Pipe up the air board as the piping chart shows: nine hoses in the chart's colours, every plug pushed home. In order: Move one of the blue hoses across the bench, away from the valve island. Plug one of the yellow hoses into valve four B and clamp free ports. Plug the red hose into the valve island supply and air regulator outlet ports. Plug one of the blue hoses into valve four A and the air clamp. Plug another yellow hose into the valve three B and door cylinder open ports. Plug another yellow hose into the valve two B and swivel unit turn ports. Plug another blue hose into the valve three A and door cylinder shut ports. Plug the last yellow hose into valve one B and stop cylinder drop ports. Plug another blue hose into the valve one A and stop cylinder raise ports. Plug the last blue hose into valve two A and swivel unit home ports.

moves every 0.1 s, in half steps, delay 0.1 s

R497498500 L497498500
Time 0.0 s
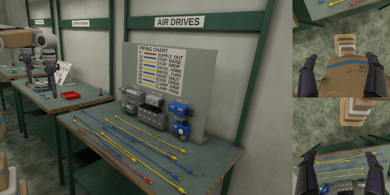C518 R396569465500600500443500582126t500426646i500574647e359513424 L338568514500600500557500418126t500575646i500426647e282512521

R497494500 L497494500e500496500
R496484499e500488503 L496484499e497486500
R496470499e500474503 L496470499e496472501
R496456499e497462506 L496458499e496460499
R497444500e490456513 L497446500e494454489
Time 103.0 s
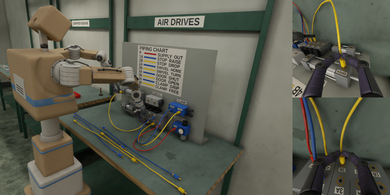C518 R510647554529595511431513571000t500492647i500509647e480553500 L453607607542589484438541566000t500508647i500492647e369534604

R511494514 L510496516
R513498513 L513498516
R515496519 L515498521
R518496521 L518496524
R515494521
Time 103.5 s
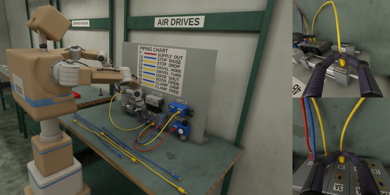C518 R512646556528596510431513571000t500492647i500509647e476555504 L454607609541589483438541566000t500508647i500492647e374535600

hold
hold
L510496516
hold
hold
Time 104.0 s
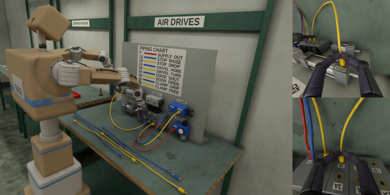C518 R512646557528596510431513571000t500492647i500509647e473556506 L455607610541590483438541566000t500508647i500492647e376536598

R508494511t500529482i500460473 L507496513t500471482i500539472
R507494510t500521487i500469481 L506496511t500479488i500530481
R504496507t500506496i500489494 L503496509t500495495i500510493
R501496504t500495499i500504499 L500496506t500506499i500495499
R500494503t500494500i500507500 L497496503t500507499i500493499
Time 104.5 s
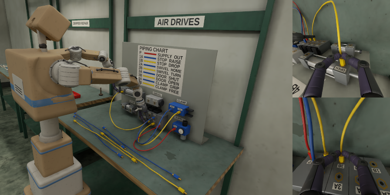C518 R512646557528596510431513571002t500491647i500509647e474555505 L455607610541589483438541567000t500509646i500492647e375536599

R497492500t500493500i500507500 L494494497t500508501i500491501
R486482491t500496500 L486486491t500504501i500492501
R482466487t500499500i500502500 L479476490i500497501
R476444484 L473466490500498500500i500500501
R473430481500504503500i500499500 L469462488497494503500t500499500i500502500
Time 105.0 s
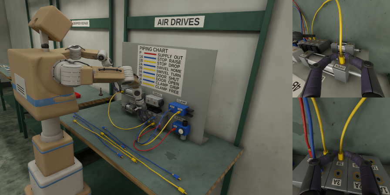C518 R511643557529595511431513571015t500484646i500516646e479552502 L454605610542589485438541566016t500516646i500483646e370534603

R475422471500512503500 L462466478497490506500
R478422457501518504500 L458474463497486508500
R485432439501526507500e526452458 L455486446496482510500
R491444425501532507500e525454451 L456494434494478511500e486492508
R495452412503538509500e523450444 L456502429496476513500e490490504
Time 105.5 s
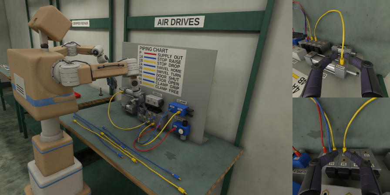C518 R506626548528595510439510579014t500484646i500515646e486539492 L445599603540591487429539559013t500515646i500485647e362529608

R498458404501540510500e523450435 L456504429496476513500e499496499
R500462400501540510500e518452432 L457508430494478514500e506502497
R500464400501538510500e515460429 L458514432493478513500
R500462402501538510500e511460425 L461522434493476513500
R498462401501540510500e508468422 L461532437496476513500
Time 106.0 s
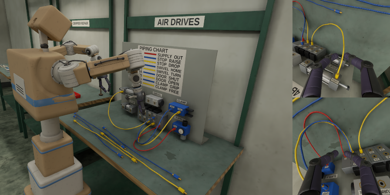C518 R506615525524597504467504594014t500484646i500515646e492526473 L434601586532594491415533541013t500515646i500485647e361528609

R498466401501540510500e507480418 L463540442496476513500e523508486
R500474400501540510500e502482417 L464546443496476513500e524508482
R498486401501540510500e500492419 L467550449494476511500e526518483
R498500401503540509500e498508418 L465556450493476513500
R498516404501538507500e500528419 L467556452493478513500
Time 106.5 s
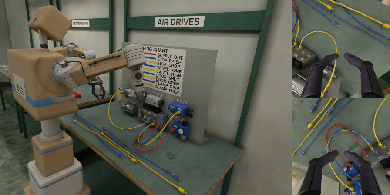C518 R506608500517599500501500600014t500484646i500515646e493520450 L426612571524597493405525520013t500515646i500485647e366531606

R498530409501538507500e498538424 L469556454496478513500
R498542415503538509500 L469556454497476511500
R498554421503538509500 L469558454497476511500
R498562424501538507500 L469558454494476511500
R497568428501538507500 L471558456494476511500
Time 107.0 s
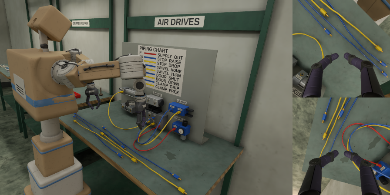C518 R507618477509600499534498594014t500484646i500515646e492531429 L418627559514599493401514498013t500515646i500485647e374541601

R498570432501538507500 L471558456494476511500
R499568434503536506500e482552453 L469556457497478511500
R499562439503532506500e479548456 L472550460496480510500e510528482
R498554446504528504500e481536466 L475544466497482508500e512536478
R498538460503522503500 L483532474497486506500
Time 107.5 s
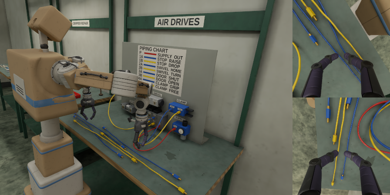C518 R507636459502600499563500578014t500484646i500515646e487544416 L411643548506599491403504477013t500515646i500485647e379553594

R496522476501514501500 L487520484499492504500
R496508490 L493506493
hold
L497498500
hold
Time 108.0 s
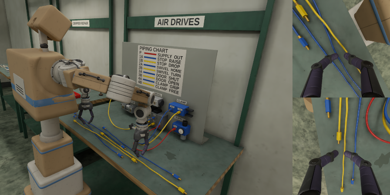C518 R507643453500600500571500570014t500484646i500515646e485546412 L409648544503599490404500471013t500515646i500485647e380558592

hold
hold
hold
R497496503
L497498503
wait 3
B500498500
B500489500
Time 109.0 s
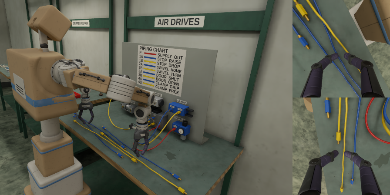C518 R507643454500600500571500570014t500484646i500515646e485546412 L409648544503599490404500471013t500515646i500485647e380558592

B501476500
B501463500
B501454501
B501446501
B501442500
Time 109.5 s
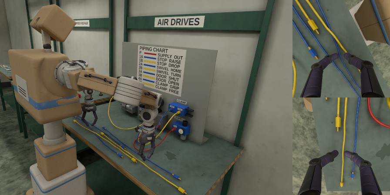C518 R517643445500600500571500570014t500484646i500515646e496546403 L419648535503599490404500471013t500515646i500485647e390558583

B501443500
B501446500
B501452500
B501462500
B501474500
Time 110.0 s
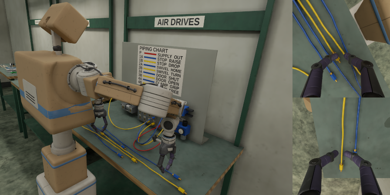C518 R538643426500600500571500570014t500484646i500515646e517546385 L440648516503599490404500471013t500515646i500485647e411558564

B500486500
hold
hold
hold
hold
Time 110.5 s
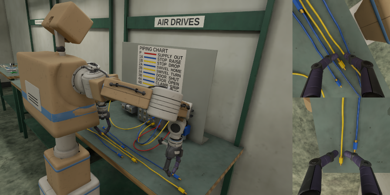C518 R543642422500600500571500571014t500484646i500515646e522546380 L444648512503599490404500471013t500515646i500485647e416558560

R500504497
R499510499
R499514499
R499516499 L497498500
R499514499 L499496499
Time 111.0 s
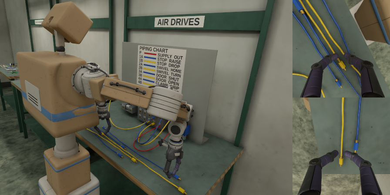C518 R543645421500600500571500570014t500484646i500515646e522547381 L445648511503599490404500471013t500515646i500485647e416558559

R499512499
R499506499
R497500500
L497498500
hold
hold
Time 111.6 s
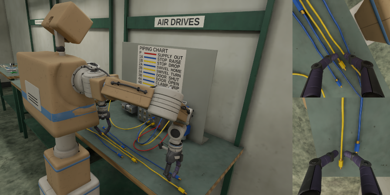C518 R544648421500600500571500571014t500484646i500515646e523547382 L445648511503599490404500471013t500515646i500485647e416558559

hold
R499496499 L497498497
hold
R499496499 L499498499
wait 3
R504504490 L498504510
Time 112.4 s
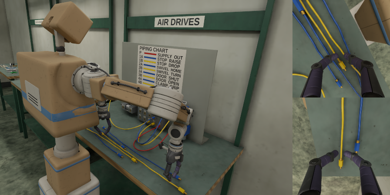C518 R544648421500600500571500571014t500484646i500515646e523547382 L445648511503599490404500471013t500515646i500485647e416558559

R513510482 L500512520
R520514478 L498516527
R520514478 L498518527
R516514482500498500500 L500518520
R509514489 L498516513
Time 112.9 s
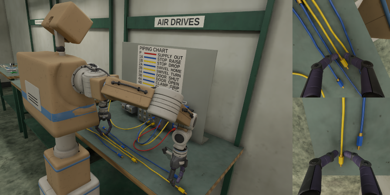C518 R548652416500600500571500571014t500484646i500515646e523548382 L446652516503599490404500471013t500515646i500485647e414560561

R501512496e501508507 L497512506
R499508499t500505500i500496500e503508506 L497510500t500495500i500505500
R496504499e500508503 L499506499499500499500
R497502500t500505500i500496500e501504504 L499504499t500495500i500505500
Rt500505500i500495500 Lt500495500i500505500
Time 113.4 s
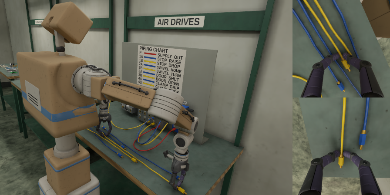C518 R549655415499600500570500571007t500489646i500512646e523549383 L446655517503599490404500471006t500511646i500489647e413562561

Rt500505500 Lt500495500i500505500
Rt500505500i500495500 Lt500494500i500506500
Rt500506500i500494500 Lt500493499i500507499
Rt500507499i500493499 Lt500497499i500508499
Rt500508497i500490496 Lt500492497i500511496
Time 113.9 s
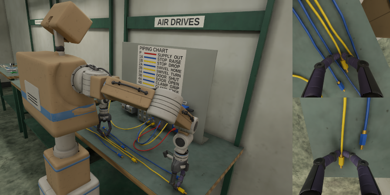C518 R549655415499600500570501571003t500491648i500510648e523550383 L446654517503599490404500471002t500508647i500490648e413562562

Rt500520490i500474486 Lt500482490i500526486
Rt500529483i500462475 L494502500t500472484i500537475
R499494501t500532480i500458470 L496496501t500470481i500541471
R499484501 L496486501
R497470500i500459471 L496470501
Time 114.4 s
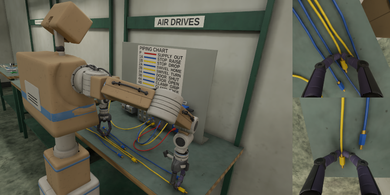C518 R549654415499600500570501571001t500492648i500509648e523550383 L446654517503599490404500471000t500507647i500492647e413562562

R496460499 L494460500
R496470499 L494472500t500473484i500537475
R497486500 L496488501t500478488i500530482
Lt500483492i500523488
Lt500480490i500527485
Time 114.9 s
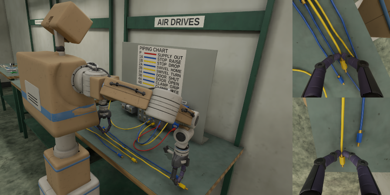C518 R549649415500600500570500571001t500492648i500509648e522548380 L446649517503599490404500471000t500507647i500491647e413558563

Lt500478488i500531482
Lt500475485i500534478
Lt500473484i500537475
Lt500471481i500540471
L497496500
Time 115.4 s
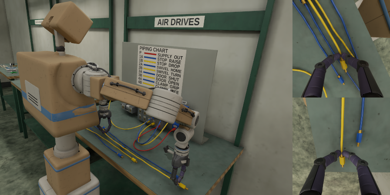C518 R549649415500600500570500571001t500492648i500509647e522548380 L446649517503599490404500471000t500507647i500491647e413558563

R499490501500496500500 L499492499501498504500
R500482503500490500500 L501486499500494508500
R503470509501482499500 L506476500498490516500t500476486i500534479
R503458514500476500500 L508466500497486523500t500482490i500526486
R504448521501468499500 L510456502498484530500t500485492i500521489e537456458
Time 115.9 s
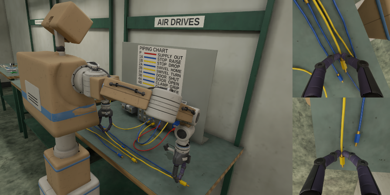C518 R550646416500600500565500576001t500492648i500509648e522548380 L447646517498599489406495467000t500507647i500492647e415557561

R504444530503464500500 L511452503498484530500e537446452
R499440545506462500500 L513448510500488523500e530446459
R494440562510464499500 L511448520501496513500i500522489e517444472
R486440578514466497500 L507448535504508499500
R483440586516466499500 L504448547506518489500
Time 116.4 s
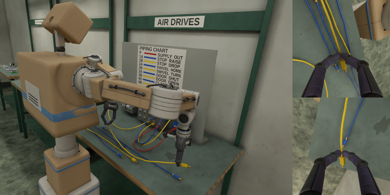C518 R551631428500600506537494593001t500492648i500509648e523545381 L450633520478597488413475458000t500507647i500491648e422544553

R480438595518466499500 L501448555506526480500
R482440596520468500500 L504448558507528476500
R480442595520468500500e517476540 L504448558507530476500
R476444596518468499500 L504448558507532476500
R468448596517470497500 L505454557506530475500
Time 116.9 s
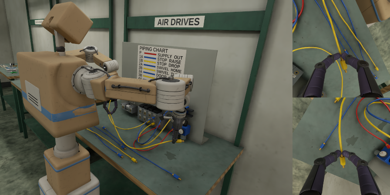C518 R546616452497598521508479597001t500492648i500510648e527541389 L452621535495600497402494479000t500507647i500491648e414532562

R461454597516474499500 L509464552506530475500
R455460597516476499500 L518484544507530476500
R454464596516478499500 L529502533507530476500
R451466598514478500500 L539518523507530473500
R451468596514478500500e511478565 L544528519507530473500t500482491i500525486
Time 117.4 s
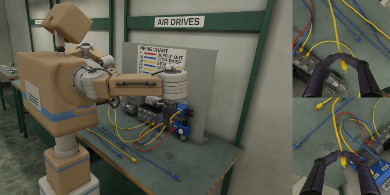C518 R536606478493594533486466593001t500492648i500510648e531536401 L459616546517599501402517506000t500507647i500491648e404527570

R448470598514478500500e509482567 L546536516507530473500t500479489i500529483
R449474597514478500500e506488569 L546538516507530473500t500477487i500532480
R446484600514478500500 L547538513507530473500t500475485i500536477
R448490601516478499500 L548538515507530473500t500472483i500538474
R448498601514478497500 L548538515507530473500t500471482i500540472
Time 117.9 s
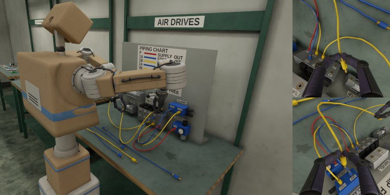C518 R523601504485590541468456584001t500492647i500510648e533533419 L472626550538592500413536533000t500507647i500492647e402535574

R449504600514478497500 L548538515506530472500
R449510600514478500500 L548538515506530472500
R449516597514480500500 L548540512506530475500i500539472
R451518598514480497500e478514583 L551546509506526477500
R451520596514480497500 L552554502504522479500
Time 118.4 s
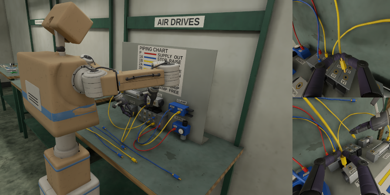C518 R510603530477585547453448571001t500492647i500510648e530536440 L486636554556582492434550557000t500506646i500492647e400548576

R457522584513482499500 L551558495503514486500
R462524570510484499500 L547556491502508490500
R474520551509488497500 L537544489
R483514531507494499500 L526530492
R491506511 L511512494
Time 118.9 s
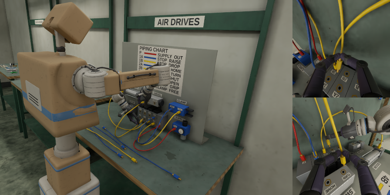C518 R501609549471581550443443559001t500492647i500510648e523540458 L498650554562577488445554563000t500504646i500493647e407563568

Lt500479487i500532479
L497498497t500485492i500524487
L497498497t500488494i500520490
hold
hold
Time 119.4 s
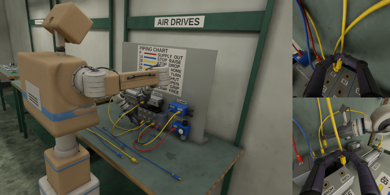C518 R501610550470581551443442558001t500492647i500510648e523542459 L499651553563577488445555563000t500504646i500493647e408565566

R499498496
hold
hold
hold
hold
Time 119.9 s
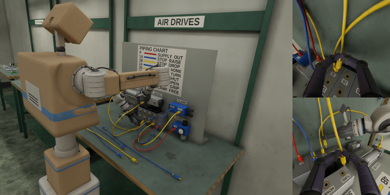C518 R501610550470581551443442558001t500492647i500510648e523542459 L499651553563577488445555563000t500504646i500493647e408565566

hold
hold
hold
hold
hold
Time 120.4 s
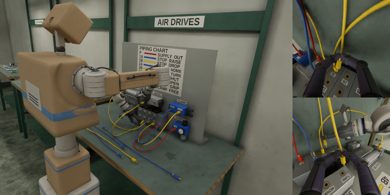C518 R501610550471581551443442558001t500492647i500510648e523542459 L499651553563577488445555563000t500504646i500493647e408565566

hold
hold
hold
hold
hold
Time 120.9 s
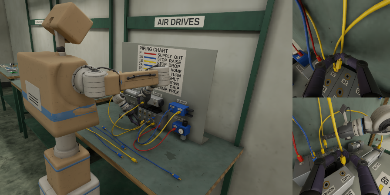C518 R501610550471581551443442558001t500492647i500510648e523542459 L499651553563577488445555563000t500504646i500493647e408565566

hold
hold
hold
hold
R506496503 L497502511
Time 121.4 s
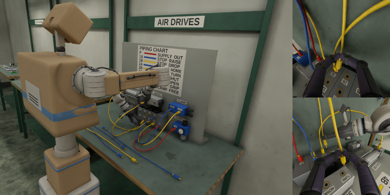C518 R501610550471581551443442558001t500492647i500510648e523542459 L499651553563577488445555563000t500504646i500493647e408565566

R515494507 L495506527
R522494512 L494510537
R522494512 L494508537
R517494509 L494506528
R508494503 L494502517
